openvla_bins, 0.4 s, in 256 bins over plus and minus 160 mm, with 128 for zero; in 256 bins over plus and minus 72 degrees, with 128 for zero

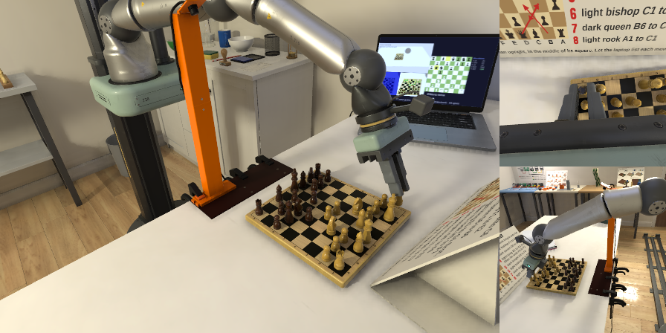R 279 39 573, 37 92 15, -76 39 -52, 11. Camera 1169, -7 -85 -53

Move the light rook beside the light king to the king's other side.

116 103 102 128 128 128 21
